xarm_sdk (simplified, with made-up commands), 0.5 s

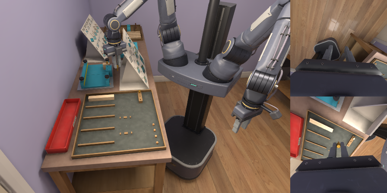R 435 -282 226, 0 1 -100, -97 23 1, 13. L 378 371 141, 0 0 -100, 91 -42 0, 39. Base. Camera 1025 400 713, -61 -50 -62, -64 77 0
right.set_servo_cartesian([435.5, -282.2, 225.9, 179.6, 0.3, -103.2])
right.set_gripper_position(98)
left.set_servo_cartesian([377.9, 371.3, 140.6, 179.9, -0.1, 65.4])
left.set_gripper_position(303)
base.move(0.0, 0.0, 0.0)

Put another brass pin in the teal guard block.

right.set_servo_cartesian([417.8, -400.1, 229.8, 180.0, 0.4, -102.3])
right.set_gripper_position(59)
left.set_servo_cartesian([377.8, 371.0, 140.8, 179.9, -0.1, 65.5])
